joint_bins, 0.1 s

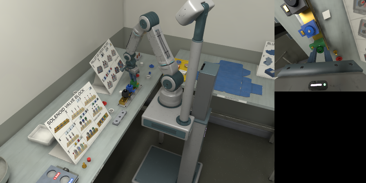R joints 13 26 -8 129 -15 26 -78, 410 -165 108, -6 -16 -99, 95 -31 0, 25. Torso joints 611. Base. Camera -262 1230 1148, 33 -73 -60, -91 -42 1

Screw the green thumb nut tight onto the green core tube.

128 128 128 128 128 128 128 89 128 128 128 128
